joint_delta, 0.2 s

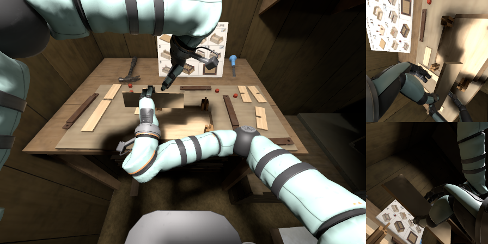R joints 75 7 -74 108 13 -139 129, 470 106 189, 91 0 -42, 42 -1 91, 44, tips 14 10 105, 20 67 105, 5 67 105. L joints 126 32 -94 80 143 -128 95, 495 61 228, -35 57 -74, -91 0 42, 40, tips 13 -13 104, 20 -66 106, 6 -65 105. Torso joints 225. Base. Head 1 42. Camera 153 1 464, 64 1 -77, 1 -100 0

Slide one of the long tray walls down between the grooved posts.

R500500500500500500500485t502526495i499487498m500488497 L491524487556480514518491t500495500i500506500m500505500 B500500500 E500500
